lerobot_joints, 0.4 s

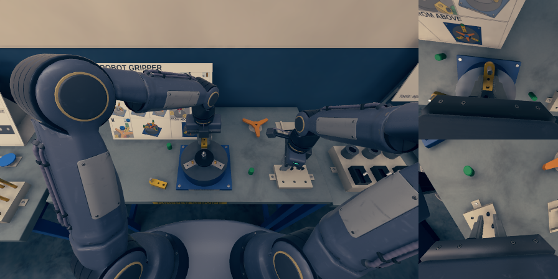R joints -17 14 -26 122 -20 44 -69, 354 -269 60, 0 0 -100, 96 -26 0, 21. L joints -32 38 -3 96 -19 57 42, 437 17 89, 0 0 -100, 2 -100 0, 21. Torso joints 503. Base. Head 0 54. Camera 45 -1 647, 58 0 -81, 0 -100 0
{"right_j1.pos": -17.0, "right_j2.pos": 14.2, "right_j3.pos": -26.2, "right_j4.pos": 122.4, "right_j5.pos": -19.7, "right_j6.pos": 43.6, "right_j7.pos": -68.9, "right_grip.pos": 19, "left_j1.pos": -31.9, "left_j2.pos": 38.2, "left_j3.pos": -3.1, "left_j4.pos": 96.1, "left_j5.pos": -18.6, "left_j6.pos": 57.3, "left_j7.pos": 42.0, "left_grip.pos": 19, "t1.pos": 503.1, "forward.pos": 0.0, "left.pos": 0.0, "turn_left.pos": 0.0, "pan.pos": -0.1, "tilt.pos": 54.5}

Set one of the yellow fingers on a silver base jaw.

{"right_j1.pos": -17.0, "right_j2.pos": 14.2, "right_j3.pos": -26.2, "right_j4.pos": 122.4, "right_j5.pos": -19.7, "right_j6.pos": 43.6, "right_j7.pos": -68.9, "right_grip.pos": 19, "left_j1.pos": -31.8, "left_j2.pos": 38.3, "left_j3.pos": -3.2, "left_j4.pos": 96.2, "left_j5.pos": -18.6, "left_j6.pos": 57.0, "left_j7.pos": 42.0, "left_grip.pos": 0, "t1.pos": 503.1, "forward.pos": 0.0, "left.pos": 0.0, "turn_left.pos": 0.0, "pan.pos": -0.2, "tilt.pos": 54.4}
